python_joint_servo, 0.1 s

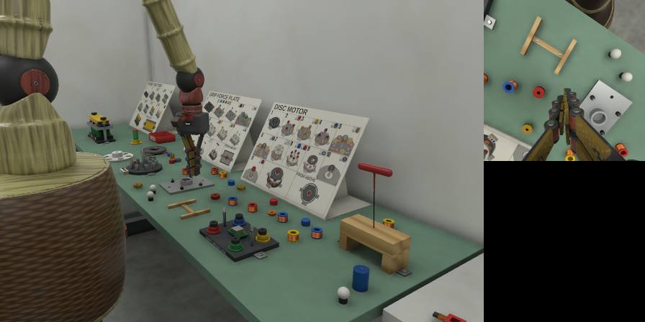R joints -22 8 41 105 0 25 -19, 449 169 90, 1 0 -100, -66 75 0, 0. Torso joints 260. Base. Camera 98 -934 449, 40 87 -28, 91 -42 -1
arm.servo_j([-0.381, 0.144, 0.721, 1.833, 0.001, 0.432, -0.336])
arm.gripper.move(0.000)
torso.move(0.260)
base.move(0.000, 0.000, 0.000)

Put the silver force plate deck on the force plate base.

arm.servo_j([-0.390, 0.140, 0.715, 1.832, -0.002, 0.445, -0.338])
arm.gripper.move(0.001)
